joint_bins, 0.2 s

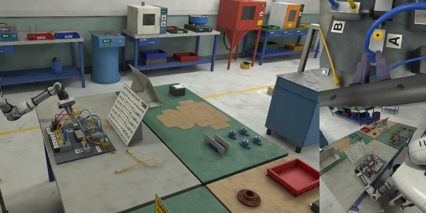R joints -82 39 67 113 -76 -97 46, 686 97 89, 28 -56 -78, -89 -45 0, 13. Torso joints 683. Base. Camera 575 -1718 1003, 36 83 -43, 93 -37 5

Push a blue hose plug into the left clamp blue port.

128 127 128 128 129 128 128 0 128 128 128 128
